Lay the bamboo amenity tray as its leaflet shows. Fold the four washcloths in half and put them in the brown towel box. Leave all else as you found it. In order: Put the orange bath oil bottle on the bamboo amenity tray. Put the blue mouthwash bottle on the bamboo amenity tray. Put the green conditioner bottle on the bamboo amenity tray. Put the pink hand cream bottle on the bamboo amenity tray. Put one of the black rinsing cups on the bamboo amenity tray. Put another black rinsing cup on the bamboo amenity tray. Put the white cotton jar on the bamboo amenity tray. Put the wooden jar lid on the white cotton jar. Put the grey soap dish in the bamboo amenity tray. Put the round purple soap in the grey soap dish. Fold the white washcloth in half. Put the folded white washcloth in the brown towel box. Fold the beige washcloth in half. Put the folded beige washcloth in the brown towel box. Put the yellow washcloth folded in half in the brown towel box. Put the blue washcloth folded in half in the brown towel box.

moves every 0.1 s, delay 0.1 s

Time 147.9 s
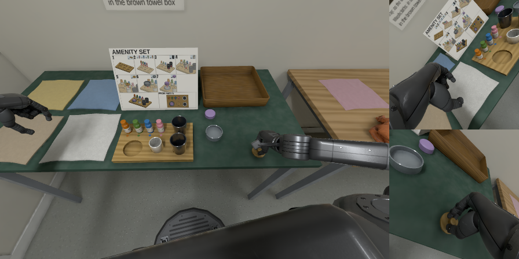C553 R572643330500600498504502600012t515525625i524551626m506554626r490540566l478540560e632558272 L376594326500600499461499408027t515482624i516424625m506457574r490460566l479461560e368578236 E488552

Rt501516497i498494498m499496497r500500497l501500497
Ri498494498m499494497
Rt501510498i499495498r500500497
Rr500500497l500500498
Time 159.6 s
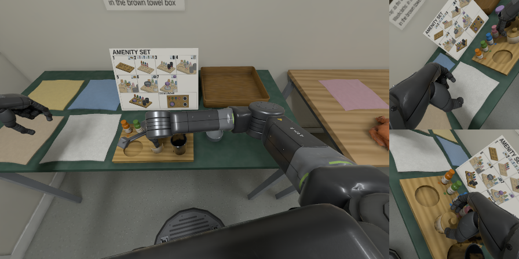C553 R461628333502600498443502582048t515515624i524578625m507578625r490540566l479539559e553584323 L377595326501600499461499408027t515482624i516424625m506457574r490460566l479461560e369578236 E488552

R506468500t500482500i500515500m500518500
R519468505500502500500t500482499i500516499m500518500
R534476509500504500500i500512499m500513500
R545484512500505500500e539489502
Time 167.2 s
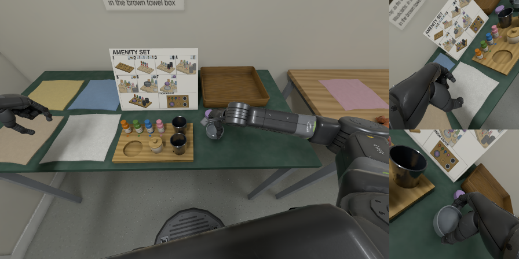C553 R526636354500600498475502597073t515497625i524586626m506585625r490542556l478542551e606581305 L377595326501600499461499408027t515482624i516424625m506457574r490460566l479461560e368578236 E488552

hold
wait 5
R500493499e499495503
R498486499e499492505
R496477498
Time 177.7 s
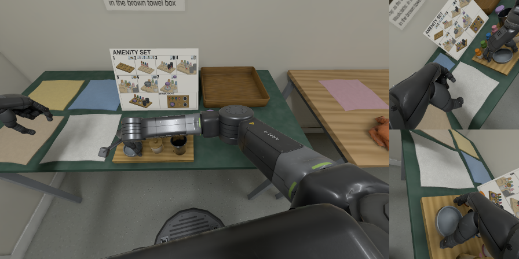C553 R435641333502600498425503566096t515489623i524604625m506605625r490540566l479539560e531585319 L377595327501600499461499408027t515482624i516424625m506457574r490460566l479461560e369578236 E488552

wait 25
R502490499
R501481499
R501471499
R501466499
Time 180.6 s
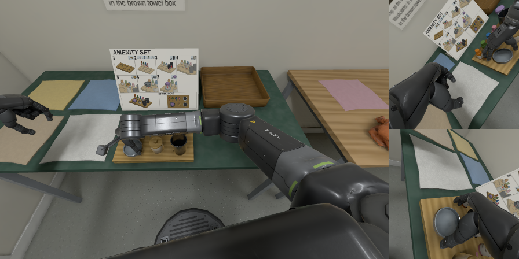C553 R435636333502600499425503566096t515489623i524604625m506605625r490540566l479539560e532584320 L377595327501600499461499408027t515482624i516424625m506457574r490460566l479461560e369578236 E488552

R501460499
R502458500e498472509
R513463504500499500500e510472512
R527469509500498500500
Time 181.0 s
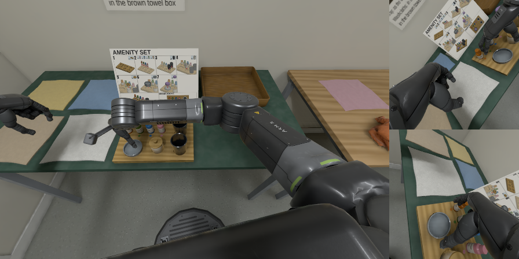C553 R435621333502600499425502566096t515489623i524604625m506605625r490540566l479539560e532576323 L377595327501600499461499408027t515482624i516424625m506457574r490460566l479461560e369579236 E488552

R538477515500497500500
R541482519500497500500
R543488521500497500500
R543493521500497500500
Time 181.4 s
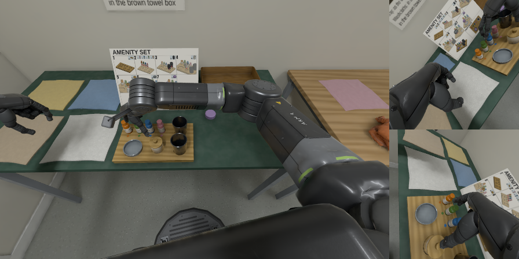C553 R450612340502600499423502564096t515489623i524604625m506605625r490540566l479539560e545570327 L377595327501600499461499408027t515482624i516424625m506457574r490460566l479461560e369578236 E488552

R543496521500496500500e542496501
R543498520499496500500e540495499
R543500520499497500500e539496497
R543502522500497500500
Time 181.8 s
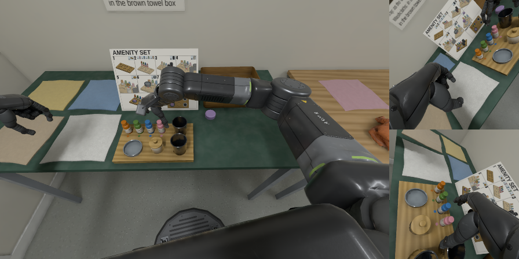C553 R467611349502600499420502559096t515489623i524604625m506605625r490540566l479539560e562569328 L377595326501600499461499408027t515482624i516424625m506457574r490460566l479461560e369579236 E488552

R542501523500497500500
R540500524500496500500
R540500522500496500500
R541501522500497500500
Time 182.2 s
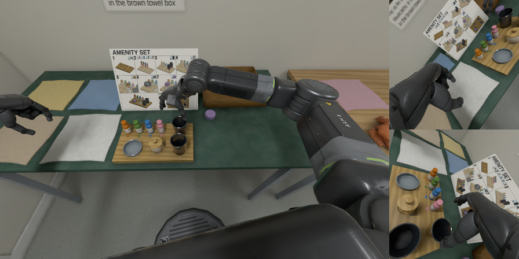C553 R483612358502600499417502555096t515489623i524604625m506605625r490540566l479539560e577568325 L377595326501600499461499408027t515482624i516424625m506457574r490460566l479461560e369578236 E488552

R540502522500497500500
R539503523500497500500
R538503524500496500500
R538503525500496500500e516496493
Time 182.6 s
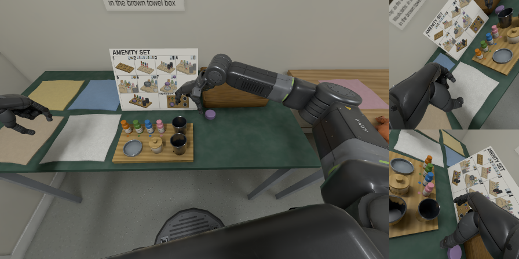C553 R499613367502600499414502551096t515489623i524604625m506605625r490540566l479539560e587568321 L377595326501600499461499408027t515482624i516424625m506457574r490460566l479461560e369578236 E488552

R536504525500496500500
R535505525500497500500
R531509523500497500500
R528513520500497500500
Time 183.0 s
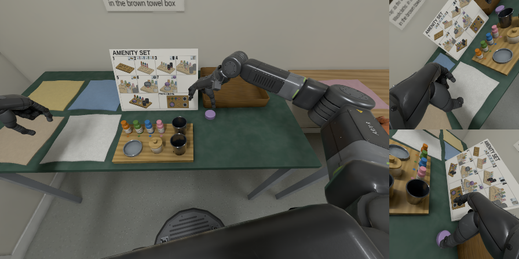C553 R513616378502600499412502547096t515489623i524604625m506605625r490540566l479539560e593568319 L377596327501600499461499408027t515482624i516424625m506457574r490460566l479461560e368579235 E488552

R521518515
R516521511501498500500
R511520508
R509519507500499499500
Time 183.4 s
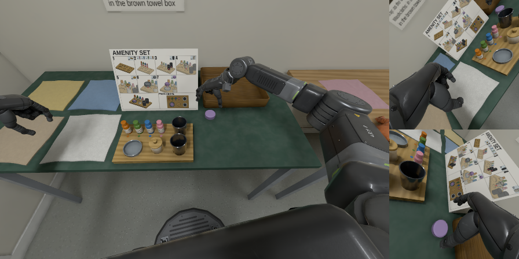C553 R521624384502600499410502544096t515489623i524604625m506605625r490540566l479539560e593571317 L377596326501600499461499408027t515482624i516424625m506457574r490460566l479461560e368579235 E488552

R507515506
R506512504500499500500
R504505502
hold
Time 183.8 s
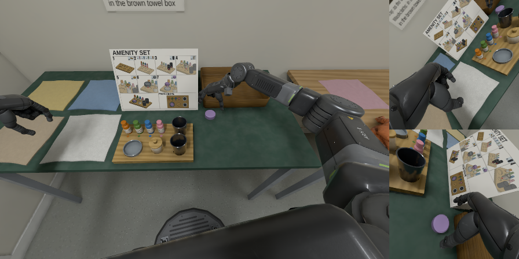C553 R523630387502600499410503543096t515489623i524604625m506605625r490540566l479539560e592575317 L377596326501600499461499408027t515482624i516424625m506457574r490460566l479461560e369579235 E488552

hold
hold
R501504499t500510501i500494500m500494500
R501509498i500488500m500489500
R501513498t500509501i500489500m500488500
